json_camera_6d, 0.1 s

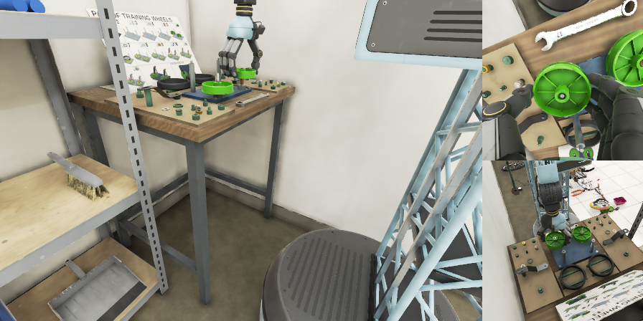R 4 -351 890, -4 87 49, -81 26 -53, 100, tips 0 -63 176, 30 52 178, 0 60 178, -30 53 179. Base. Camera 1012, 3 -87 -49
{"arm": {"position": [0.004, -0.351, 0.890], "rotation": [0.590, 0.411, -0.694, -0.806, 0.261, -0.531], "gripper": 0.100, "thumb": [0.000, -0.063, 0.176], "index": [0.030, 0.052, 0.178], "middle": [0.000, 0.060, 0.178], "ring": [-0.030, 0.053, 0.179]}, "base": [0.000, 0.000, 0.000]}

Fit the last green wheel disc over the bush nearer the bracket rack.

{"arm": {"position": [0.004, -0.348, 0.892], "rotation": [0.591, 0.412, -0.694, -0.806, 0.261, -0.531], "gripper": 0.086, "thumb": [0.000, -0.051, 0.176], "index": [0.030, 0.047, 0.178], "middle": [0.000, 0.048, 0.178], "ring": [-0.030, 0.047, 0.178]}, "base": [0.000, 0.000, 0.000]}
